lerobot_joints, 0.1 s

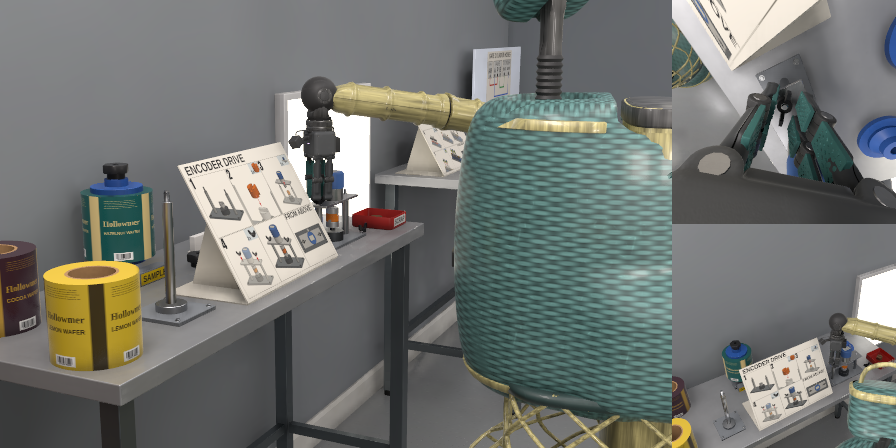R joints 126 81 67 114 100 98 -4, 589 -503 143, 1 1 -100, 61 -80 0, 22. Torso joints 575. Camera 16 1579 519, 24 -95 -21, -97 -25 0
{"j1.pos": 125.6, "j2.pos": 81.1, "j3.pos": 66.6, "j4.pos": 114.4, "j5.pos": 99.8, "j6.pos": 98.2, "j7.pos": -4.3, "grip.pos": 20, "t1.pos": 575.0}

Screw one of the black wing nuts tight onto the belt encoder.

{"j1.pos": 125.6, "j2.pos": 81.2, "j3.pos": 66.6, "j4.pos": 114.3, "j5.pos": 99.9, "j6.pos": 98.2, "j7.pos": -6.0, "grip.pos": 20, "t1.pos": 575.0}
